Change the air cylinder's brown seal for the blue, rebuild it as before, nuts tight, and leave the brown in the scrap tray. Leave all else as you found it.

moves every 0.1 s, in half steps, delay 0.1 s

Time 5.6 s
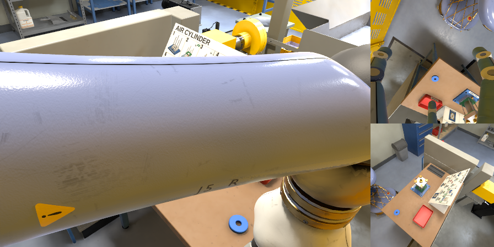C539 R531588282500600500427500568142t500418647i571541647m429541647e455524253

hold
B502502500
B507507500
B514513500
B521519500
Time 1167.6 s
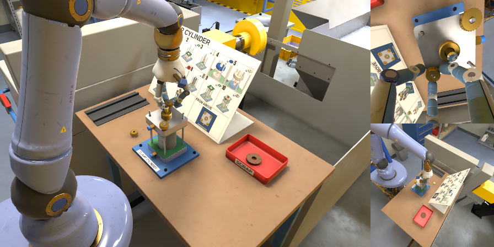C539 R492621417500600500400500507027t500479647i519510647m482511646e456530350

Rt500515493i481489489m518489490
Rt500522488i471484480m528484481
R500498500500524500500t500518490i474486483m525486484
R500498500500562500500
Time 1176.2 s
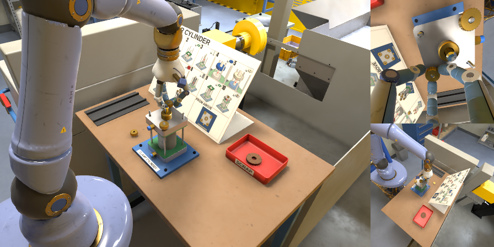C539 R492621417500600500400500507021t500481645i516509645m483510646e456530350

Rt500531480i462478465m538477465
R500498500500508500500t500529481i464480468m536478467
R500498500500542500500t500527483i466481471m534478471
R500498498500576500500t500523486i469484476m530480476
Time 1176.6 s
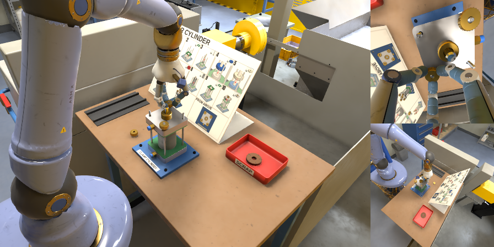C539 R492621417500600500401500514019t500483644i515508645m485511645e456530350

R500498498500592500500t500518490i475487483m524483483
R502498500500594500500t500520489i473486481m526482481
R502498500500592500500t500522487i471484478m529481477
R502498500500582500500t500523486i469484477m530480476
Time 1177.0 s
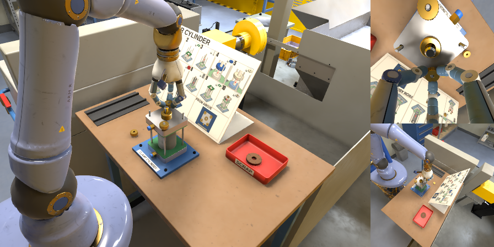C539 R491621417500600500432500574019t500483644i515508645m485510645e455530351

R502498500500546500500t500523487
R502498500500514500500m529480477
hold
Rt500522487i470485478
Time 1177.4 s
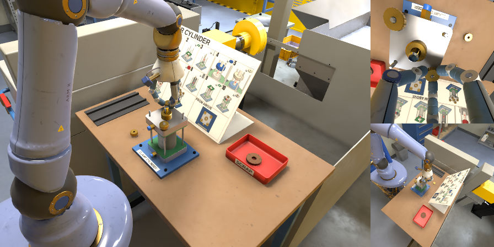C539 R491621417500600500457500590019t500483644i515508645m485510645e454530351

Rt500516492i478489486m521485486
Rt500505498i493496497m507495497
Rt500499500i501500500m500501500
Rt500499500i501500500m499501500
Rt500499499i501501499m499501499
Rt500498499m498501499
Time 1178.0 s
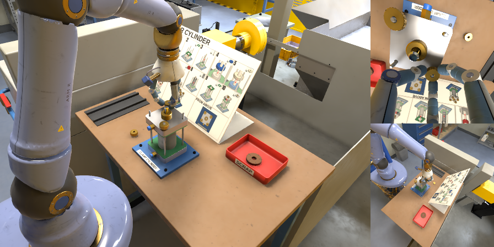C539 R491621417500600500457500590025t500480645i518510646m483512646e454530351

Rt500498500i501501500m498501500
Rt500498500
R500500500500492500500t500500501i500500499
R500500500500458500500i500500499
R498500498500424500500t500501500
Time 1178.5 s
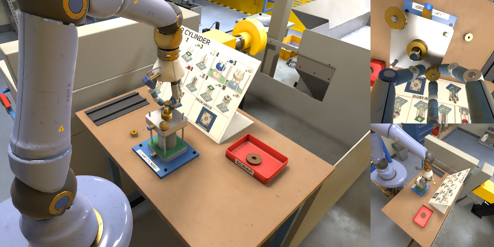C539 R491621417500600500451500587028t500478645i519510645m481513646e455530351

R498500498500410500500
R498498500500406500500i500500501m499500500
R500500500500408500500t500497501i502502502m498500501
R500500500500418500500i503502501
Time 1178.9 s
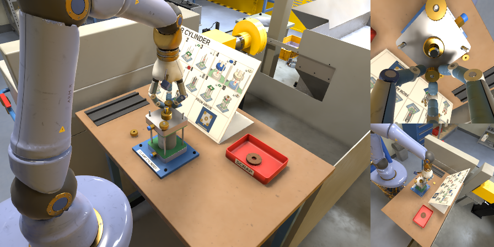C539 R491621417500600500407500536028t500479645i519511645m481513646e456530350

R500500500500452500500t500497501m498500500
Rt500498501i502501500m498500500
Rt500498500
Rt500498501
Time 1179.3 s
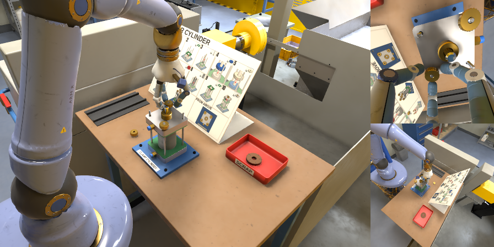C539 R491621417500600500400500507034t500475646i522512646m478513646e456530350

Rt500503500i498499500m502499500
Ri497498500m503498500
Rt500505500m503498500
Rt500504500i497498500m503498500
Rt500499500i500501500m500500501
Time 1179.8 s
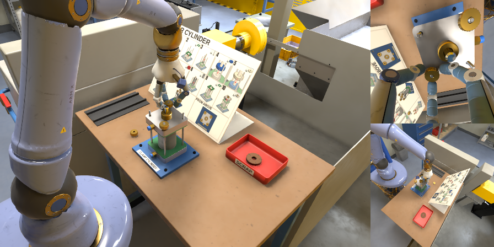C539 R491621417500600500400500508028t500479646i519511646m481511646e456530350

Rt500510496i487493494m513493494
Rt500521489i475486485m525485484
Rt500518492i480488489m522488487
R500498498500508500500t500517491i479488487m522487486
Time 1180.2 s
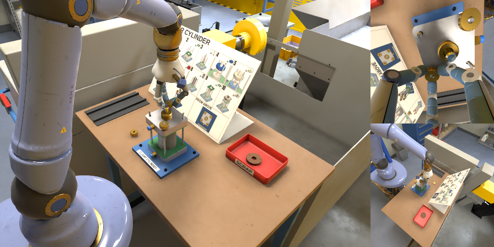C539 R492621417500600500400500508020t500482645i516509645m484509645e456530350

R500498500500542500500m523487486
R498498500500576500500t500516492i480490489m521488487
R498498500500590500500i480490488
R500498502500594500500t500518490i478489486m523487485
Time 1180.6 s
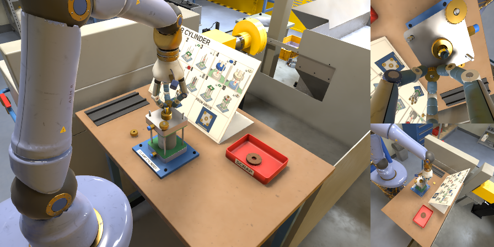C539 R491621417500600500411500546020t500482645i516508645m484509645e455530350

R500498502500592500500t500519490i476488485m525486484
R502498500500580500500t500520489i475488484m525485483
R502498500500548500500
Rt500519490i476488485m524486484
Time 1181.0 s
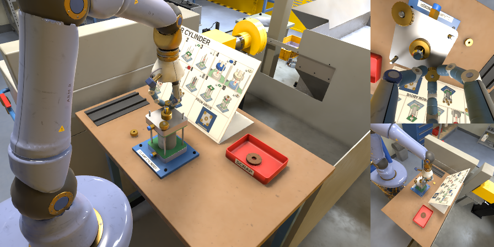C539 R491621417500600500454500589020t500483645i516508645m484509645e454530351

hold
Rt500518490i476489486m523486485
Rt500513494i483492491m517490491
Rt500504499i495498498m505497498
Rt500499500i501500500m499500500
Rt500499500i501500500m499501500
Rt500499499i501501499m499501499
Rt500498499i501501499m498501499
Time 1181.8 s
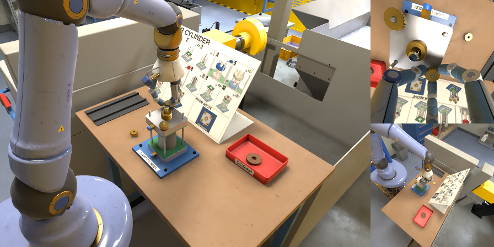C539 R491621417500600500457500590025t500480646i519510645m482510646e454530351

Rt500497500i502501500m497501500
Ri502501500
R500500500500492500500t500499500i501501500
R500500500500458500500t500498500m499501500
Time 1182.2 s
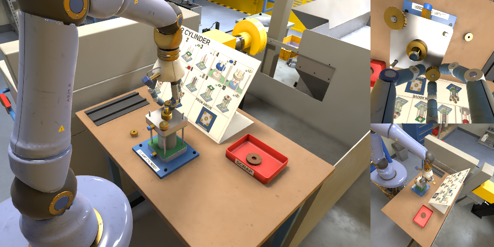C539 R491621417500600500455500589030t500478646i521511645m480511646e455530351

R500500498500424500500t500497501i501501501m498501501
R500500498500410500500i501502501m498501501
R500498500500406500500
R498498500500408500500t500499500i501501501m499501500
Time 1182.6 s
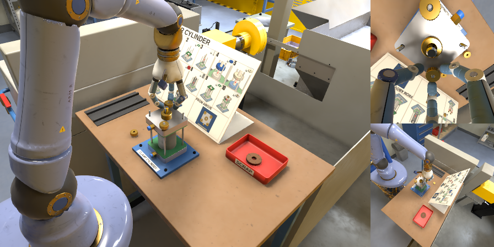C539 R492621417500600500410500544034t500475647i521512646m478512646e456530350

R500500500500420500500e498500500
R500500500500454500500
R500500500500484500500
hold
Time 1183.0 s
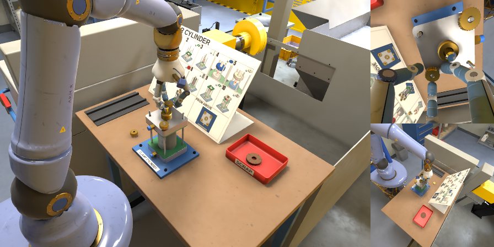C539 R492621417500600500400500507035t500474646i522513647m478513646e456530350

R500498500
Rt500503500i497498500m502499500
Rt500505500i496497500m504498500
Ri495497500
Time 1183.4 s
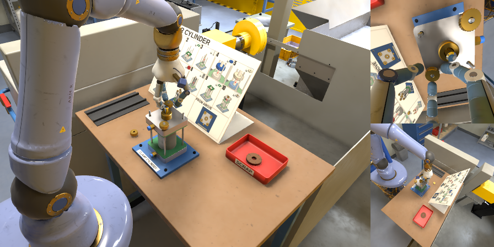C539 R492621417500600500400500507031t500477646i520512647m479512646e456530350

Rt500504500m504498500
Rt500504498i494497497m506497498
Rt500515493i481489489m518489490
R500500500500510500500t500515493i480489489m518489490
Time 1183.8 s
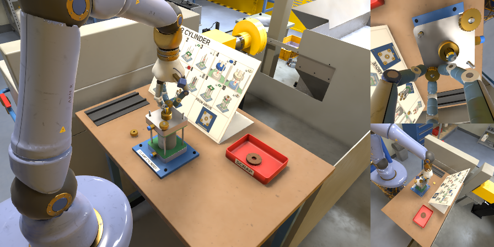C539 R492621417500600500400500507022t500481645i516509646m483510646e456530350

R500500500500542500500t500515493i481489489m518489489
R500498500500576500500t500515493i480489488m519489489
R500500500500592500500t500516492i479488487m520487488
R500500500500594500500t500518491i477488485m521485486
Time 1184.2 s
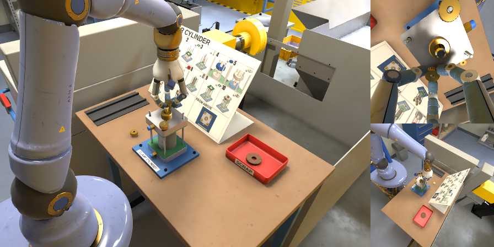C539 R491621417500600500415500553020t500482645i516508645m485511645e455530351

R500500500500592500500t500519490i474488484m522484485
R502500500500580500500m521484485
R502500498500546500500t500518491i475489485
R502500498500516500500i476490486m520484486
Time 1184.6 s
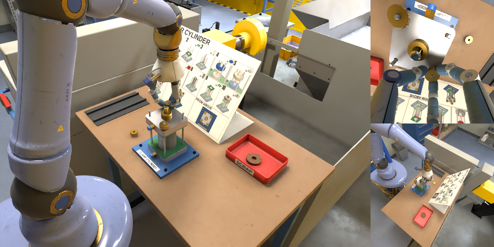C539 R491621417500600500456500590020t500482645i516507645m485511645e454530351

hold
Rt500516492m519484487
Rt500512495i483493492m514489492
Rt500503499i495498498m504496498
R502500500t500499500i501500500m500501500
Rt500499500i501500500m499501500
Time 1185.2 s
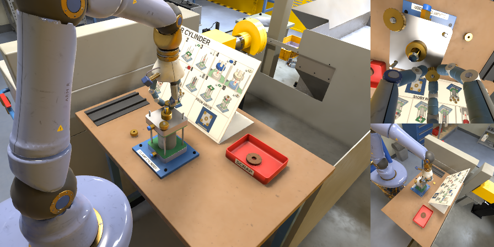C539 R491621417500600500457500590022t500482646i517508646m484511646e454530351

Rt500498500i501501500m498500500
Rt500498499i501501499m498500499
Rt500497499i502502499m497501499
Rm498501500
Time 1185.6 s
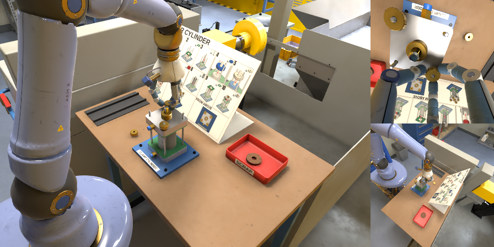C539 R492621417500600500457500590027t500479645i520510646m482512645e454530351

Ri501501500
Rt500498501i501501501m498500501
R500500500500490500500t500498501i502502501m498500501
R498498500500458500500t500498501m497500501
R498498500500424500500t500498501
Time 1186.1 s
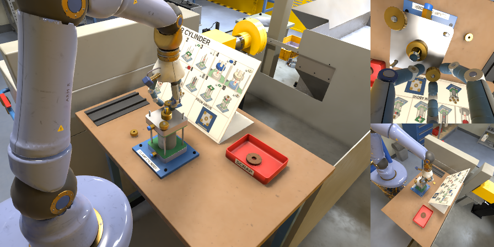C539 R491621417500600500450500587033t500476646i522512646m480513646e454530351

R498500500500410500500
R500500498500406500500
R500498498500408500500
R500498500500420500500
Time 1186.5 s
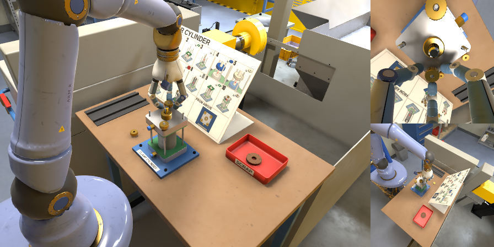C539 R491621417500600500407500536035t500474647i522512646m478513646e455530350

R500500500500452500500
R500500500
hold
hold
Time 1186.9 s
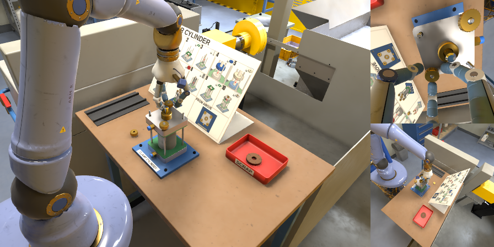C539 R491621417500600500400500507035t500474647i522512646m478513646e456530350

Rt500503500i497499500m502498500
Rt500505500i496498500m504498500
Rt500505500m504498500
Rt500504500i496498500m504498500
Rt500510496i487493494m513492494
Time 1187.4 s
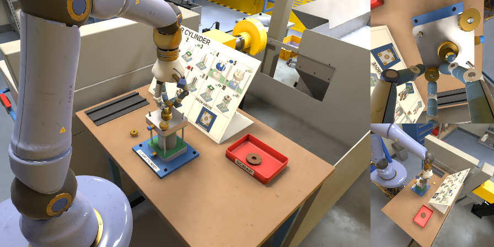C539 R491621417500600500400500508027t500479647i519511646m481511647e456530350

Rt500519490i476486485m524486485
R500500500500508500500t500514493i484491490m518489489
R500498500500542500500t500512494i486492492m516491491
R500498500500576500500i485492492m517491491
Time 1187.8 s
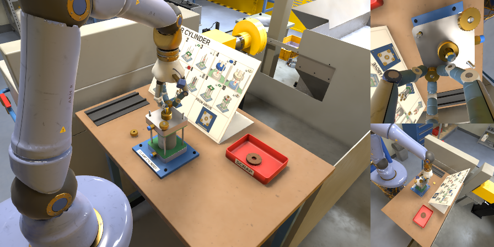C539 R491621417500600500401500514020t500482645i516508645m483510646e455530350

R500498500500592500500t500513494i483492491m518490490
R500498498500594500500t500515493i480491489m520488488
R500498498500592500500t500517491i478490487m522486486
R500500500500580500500t500517491i477489486m523485485
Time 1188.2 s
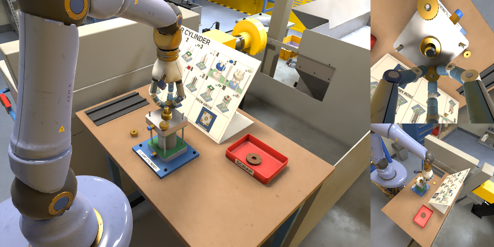C539 R491621417500600500433500574020t500483645i516508645m484510646e454530351

R500498500500546500500i478489486m522486485
R500498500500516500500t500516492i478490487m522486486
Rt500513494i482492490m518489490
Rt500510495i485494492m514491492
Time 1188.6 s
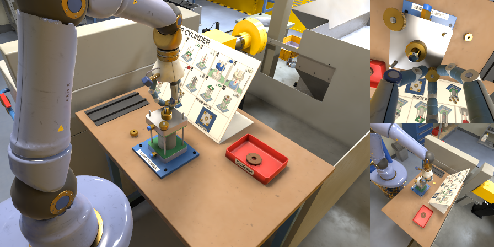C539 R491621417500600500457500590020t500483645i516508645m484510645e454530351

Rt500507497i489496495m510493495
Rt500502499i497499499m503498499
Rt500499500i501500500m500501500
Ri501500500m499500500
Rt500499500i501501500m499500500
Rt500498500i501501500m498501500
Rt500497499i502502499m497502499
Rm498501499
Rt500498500i502501500m498501500
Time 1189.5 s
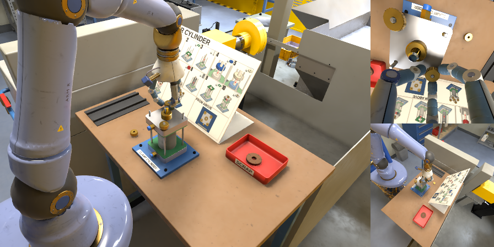C539 R491621417500600500457500590028t500478645i519510645m480512646e454530351

Rt500497501i502502501
R500500500500490500500i502502501m498501501
R500500500500458500500t500498501
R500500500500424500500
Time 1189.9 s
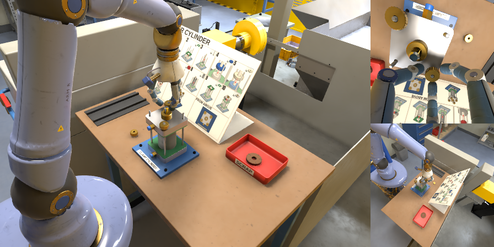C539 R491621417500600500445500583034t500475646i521512646m478513646e454530351

R500500498500408500500i501501501
R500500498500406500500
R500500498500408500500
R502500500500420500500
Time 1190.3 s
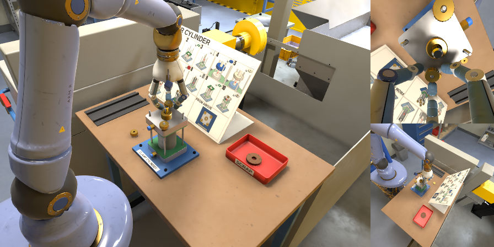C539 R491621417500600500404500528035t500475647i522513647m478513646e455530350

R502498500500454500500
hold
R500500500500498500500
R500500500
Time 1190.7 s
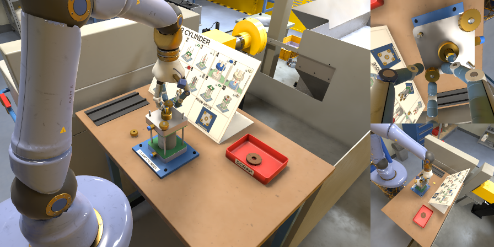C539 R492621417500600500400500507035t500475647i522513647m478513646e456530350

hold
Rt500503500i497498500m502498500
Rt500505500i496497500m504497500
Rt500505500i496497500
Rt500504500i496497500m504498500
Rt500505498i493496497m507496497
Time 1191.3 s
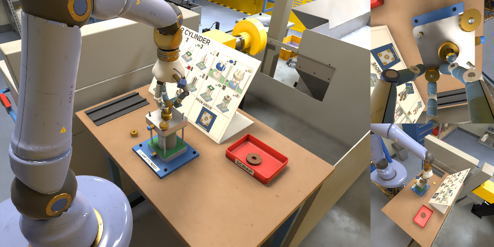C539 R492621417500600500400500507027t500479647i519511647m481511647e456530350

Rt500513494i483490491m517490491
R500500500500510500500i485491491m516491491
R500498500500542500500i486492492
R500498500500574500500i485492492
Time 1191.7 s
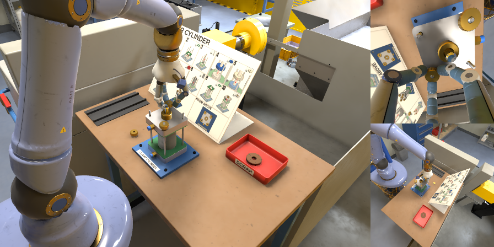C539 R492621417500600500401500515021t500482646i516509646m484510646e456530350

R500498500500590500500t500512494i484492491m515489491
R500498500500596500500t500514493i482492490m516488490
R500500500500594500500t500515492i480491488m518486488
R500498500500580500500t500516492i478490487m519485487
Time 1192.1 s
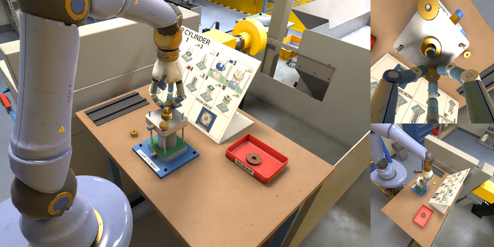C539 R491621417500600500433500574021t500482645i516508646m484511645e454530351

R500498500500546500500
Rt500518491i476489486m521484486
R502498500500502500500
Rt500512495i484494492m513487492
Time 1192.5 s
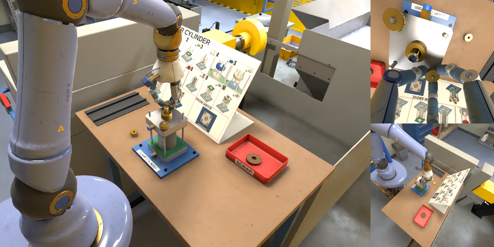C539 R491621417500600500457500590020t500482645i516508645m485511645e454530351

Rt500509496i487495494m510490494
Rt500503499i496498499m503497499
Rt500500499i500500499m500501500
Rt500499500i501500500m499501500
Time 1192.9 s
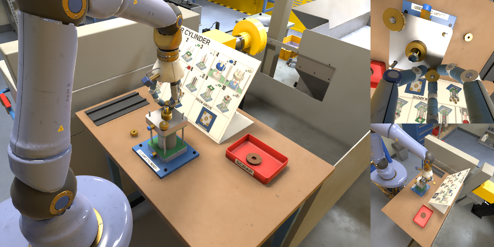C539 R491621417500600500457500590022t500481646i517508646m484511646e454530351

Rt500499499i501500499m498501499
Rt500498499i501501499
Rt500497500i502501499m497501500
Rm498501500
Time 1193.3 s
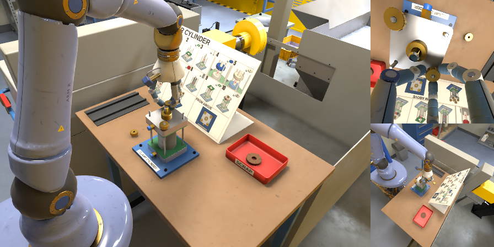C539 R491621417500600500457500590028t500479645i520510645m482512645e454530351

R498500500500492500500
R498500500500458500500t500498501i501502501m498500501
R498498500500424500500t500498501i502502501m498500501
R500500500500408500500t500498501m498500501
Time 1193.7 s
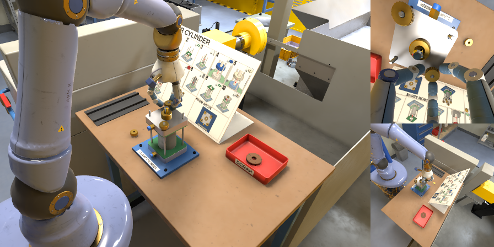C539 R491621417500600500432500573032t500476646i521511646m479513646e455530351

R500500500500406500500t500498500
R500500500500408500500i501501500m499500500
R500498500500420500500
R500500500500454500500
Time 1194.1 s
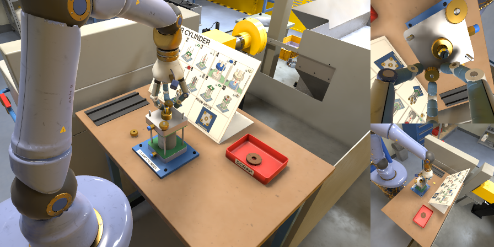C539 R491621417500600500401500514035t500474646i522512646m478513646e456530350

R500500500500484500500
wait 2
Rt500503500i498499500m502499500
Rt500504500i496499500m504498500
Rt500504500
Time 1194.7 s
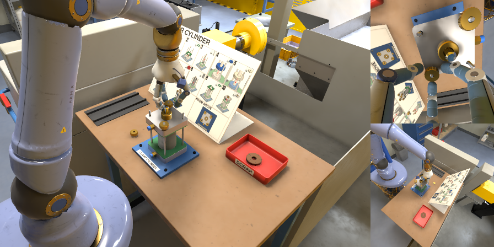C539 R491621417500600500400500507033t500476646i522512646m479512646e456530350

Rt500504500i497498500m504498500
Rt500503500i497498500
Rt500510496i488493494m512493494
Rt500521489i475485484m526485483
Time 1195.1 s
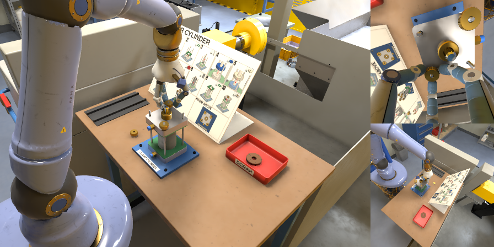C539 R491621417500600500400500507025t500480646i518510646m483510646e456530350

Rm525485483
R500498498500510500500t500517491i480489488m522486486
R500498498500542500500i481490489m520486487
R500498498500576500500t500516492i482491490m519487488
